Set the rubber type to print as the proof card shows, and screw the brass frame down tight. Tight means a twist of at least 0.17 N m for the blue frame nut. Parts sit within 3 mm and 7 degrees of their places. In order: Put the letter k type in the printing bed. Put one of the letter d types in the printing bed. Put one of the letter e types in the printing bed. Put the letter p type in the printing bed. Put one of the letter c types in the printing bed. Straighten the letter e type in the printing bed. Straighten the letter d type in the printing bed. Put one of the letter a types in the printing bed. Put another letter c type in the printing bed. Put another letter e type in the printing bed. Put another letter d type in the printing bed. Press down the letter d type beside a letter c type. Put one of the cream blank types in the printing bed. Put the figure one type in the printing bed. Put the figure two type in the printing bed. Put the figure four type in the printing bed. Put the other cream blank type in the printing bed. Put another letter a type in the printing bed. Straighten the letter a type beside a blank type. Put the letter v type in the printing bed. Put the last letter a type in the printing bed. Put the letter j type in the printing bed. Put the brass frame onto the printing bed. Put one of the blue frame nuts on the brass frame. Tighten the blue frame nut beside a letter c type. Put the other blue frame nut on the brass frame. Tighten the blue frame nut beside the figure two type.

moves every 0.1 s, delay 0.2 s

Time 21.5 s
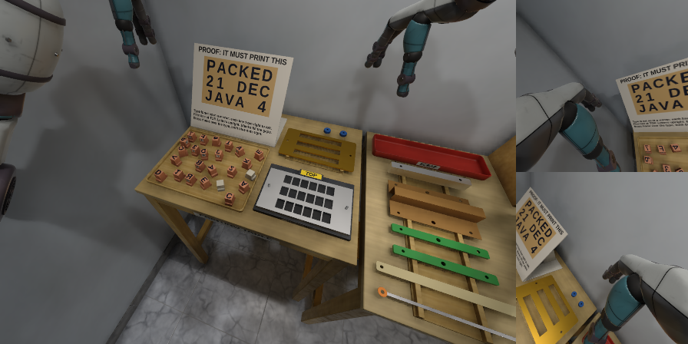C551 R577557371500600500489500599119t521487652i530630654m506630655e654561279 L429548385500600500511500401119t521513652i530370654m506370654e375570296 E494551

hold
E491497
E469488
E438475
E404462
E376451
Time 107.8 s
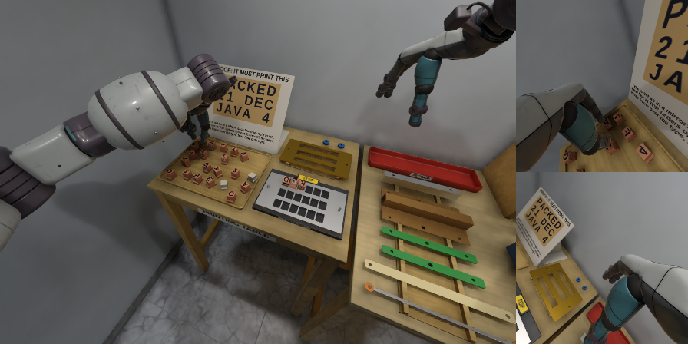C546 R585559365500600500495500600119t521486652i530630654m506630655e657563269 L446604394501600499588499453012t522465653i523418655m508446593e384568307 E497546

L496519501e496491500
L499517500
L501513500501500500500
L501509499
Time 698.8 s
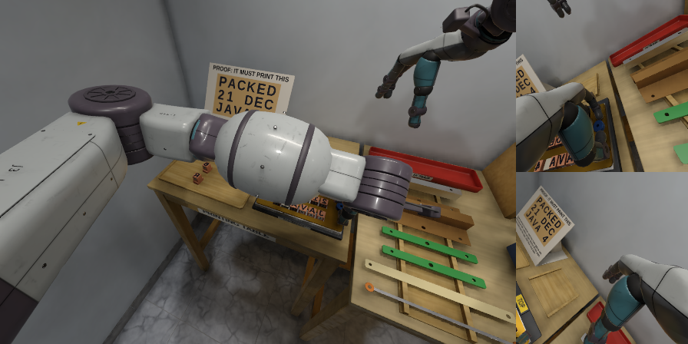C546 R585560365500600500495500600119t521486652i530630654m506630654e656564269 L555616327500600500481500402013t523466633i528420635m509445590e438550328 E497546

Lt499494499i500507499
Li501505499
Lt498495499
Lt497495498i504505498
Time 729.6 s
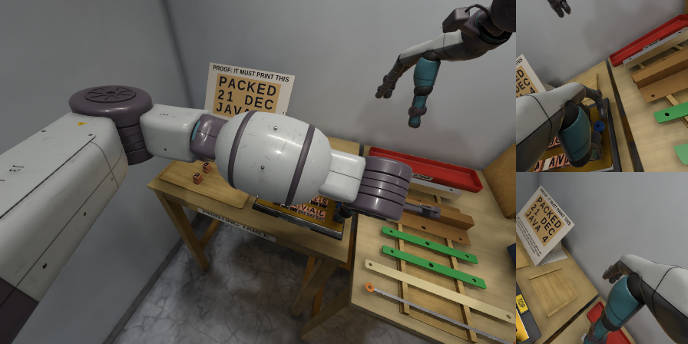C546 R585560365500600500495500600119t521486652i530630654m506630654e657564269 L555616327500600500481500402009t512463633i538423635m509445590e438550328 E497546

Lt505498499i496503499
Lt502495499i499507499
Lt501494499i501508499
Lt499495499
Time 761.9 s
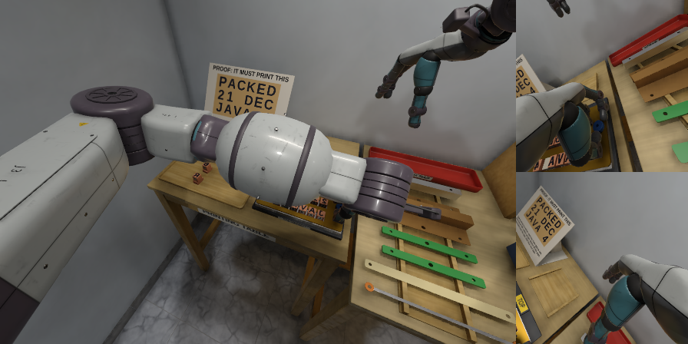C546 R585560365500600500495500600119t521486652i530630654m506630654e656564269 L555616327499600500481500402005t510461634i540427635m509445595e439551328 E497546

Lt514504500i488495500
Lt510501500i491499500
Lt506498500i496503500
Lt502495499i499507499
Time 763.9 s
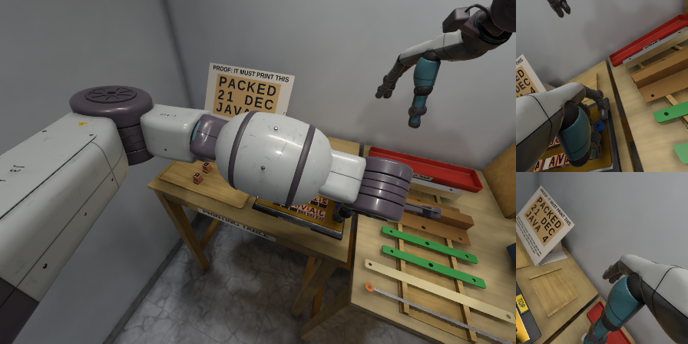C546 R585560365500600500495500600119t521486652i530630654m506630654e657564269 L555616327499600500481500402005t508461633i540426635m509445595e438551328 E497546

Lt512502500i489497500
Lt507499500i494501500
L500500500t503496499i498505499
Lt501494499i500508499
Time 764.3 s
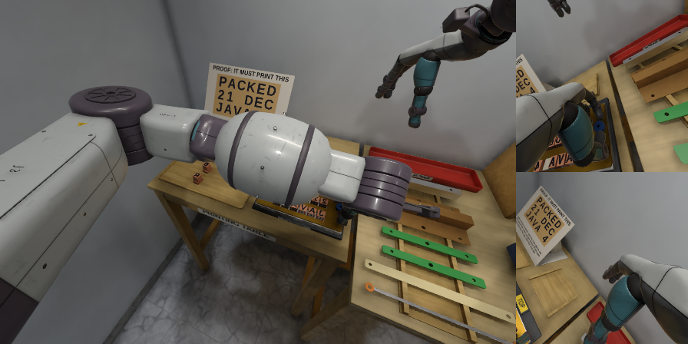C546 R585560365500600500495500600119t521486652i530630654m506630654e656564269 L555616327500600500481500402013t521466633i529420636m509445595e438551328 E497546

Lt500494499
Lt499495499i501505499
Lt498495499i503505498
L500500500t496495498i504505498
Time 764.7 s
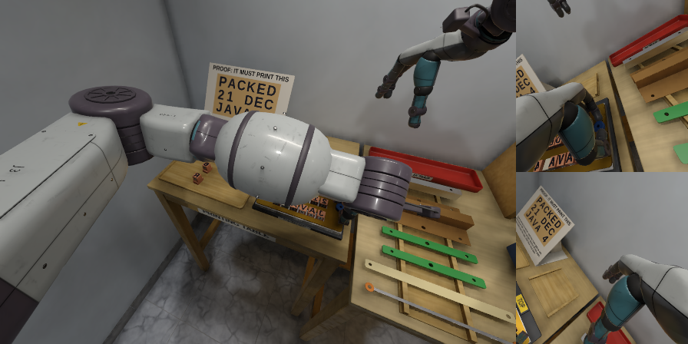C546 R585560365500600500495500600119t521486652i530630654m506630654e656564269 L555616327500600500481500402009t524463633i527424636m509445595e438551328 E497546

Lt495494498i504506498
Lt494493498i504506498
Lt494493499i504507498
Lt495492499i504506498
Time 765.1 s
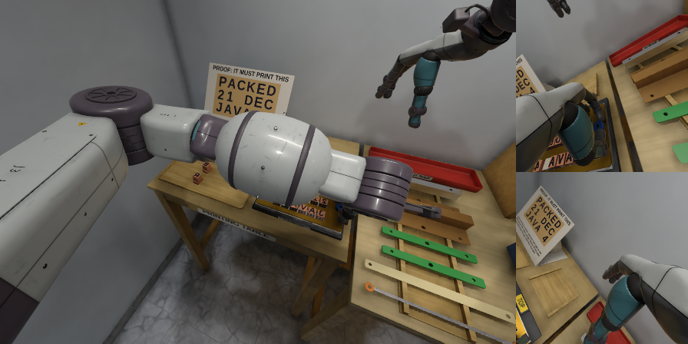C546 R585560365500600500495500600119t521486652i530630654m506630654e656564269 L556616327500600500481500402006t520462633i532426636m509445595e438551328 E497546

Lt495492499
Lt494498499i503500500
Lt493501499i504496501
Lt493502499i504494501
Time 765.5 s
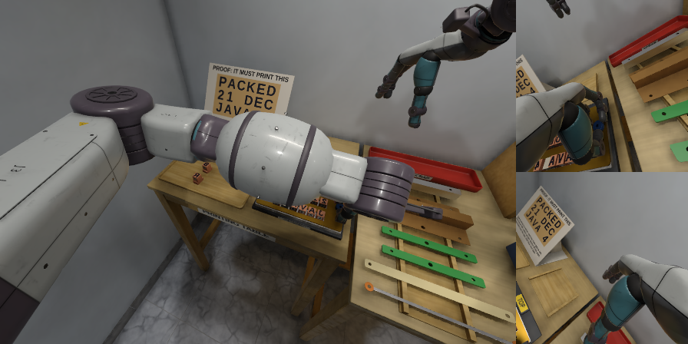C546 R585560365500600500495500600119t521486652i530630654m506630654e656564269 L556616326500600500481500402001t515459634i537431634m509445595e439551328 E497546

Lt499503500i501494501
Lt506504500i495494500
Lt512504500i489494500
Lt513503500i488496500
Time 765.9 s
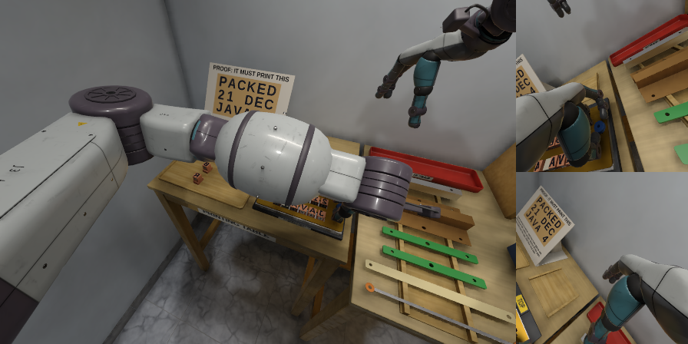C546 R585560365500600500495500600119t521486652i530630654m506630654e657564269 L555616327500600500481500402008t509463634i540424636m509445595e438550328 E497546

Lt509501500i492499500
Lt505498499i497504499
Lt502494499i500507499
Lt501493499i500507499
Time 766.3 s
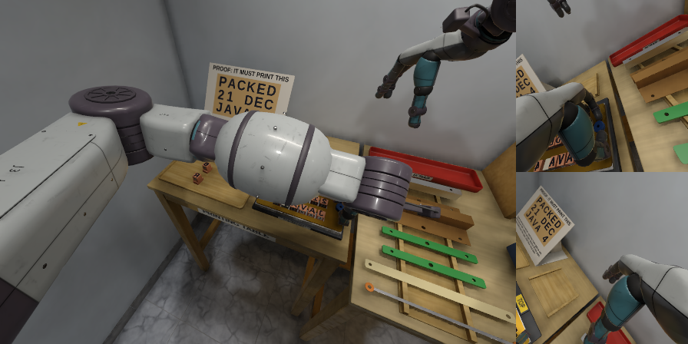C546 R585560365500600500495500600119t521486652i530630654m506630654e656564269 L555616327500600500481500402013t524466633i527420636m509445595e438551328 E497546

Lt499495499i501505499
Lt498495499
Lt496495498i503505498
Lt495494498i504506498
Lt494494498i505506498
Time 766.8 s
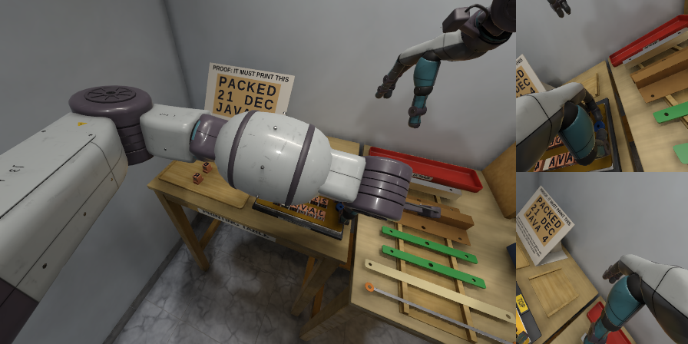C546 R585560365500600500495500600119t521486652i530630654m506630654e656564269 L555616327500600500481500402008t524463634i527424636m509445595e438551328 E497546

Lt494493499i505507498
Lt495492499i504507498
Lt495492499
Li501504499
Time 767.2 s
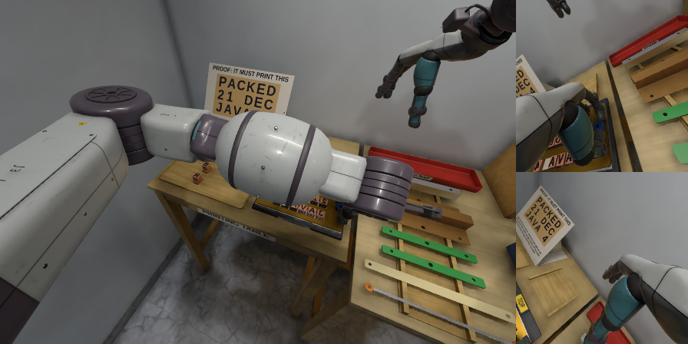C546 R585560365500600500495500600119t521486652i530630654m506630654e656564269 L556616327500600500481500402005t518461633i534428635m509445595e438551328 E497546

Lt496496499i501500500
Lt495500499i504496501
Lt493502499i505494501
Lt496503499i502494501
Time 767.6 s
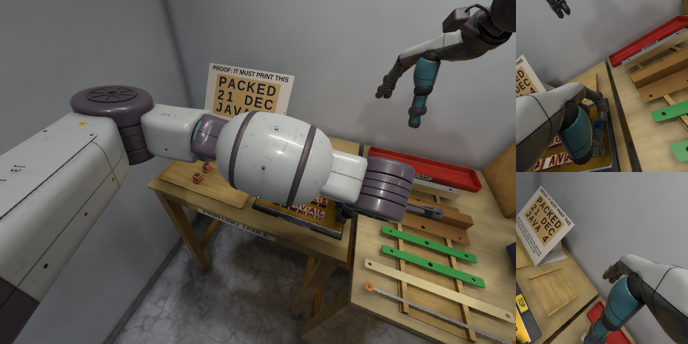C546 R585560365500600500495500600119t521486652i530630654m506630654e656564269 L556615326500600500481500402000t515459634i537432634m509445595e439551328 E497546

Lt504504499i496494500
Lt511504500i490494500
Lt514504500i488495500
Lt499500500i501500500
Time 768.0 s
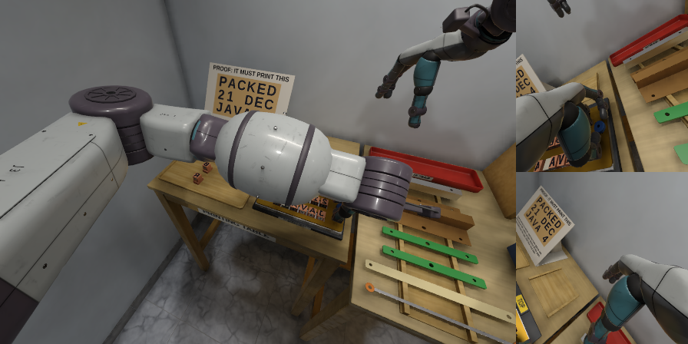C546 R585560365500600500495500600119t521486652i530630654m506630654e657564269 L555616327500600500481500402008t510463633i539424635m509445595e438551328 E497546

Lt501500500i499498500m500500499
Lt504501500i496497500
hold
Lt504496500i496505500
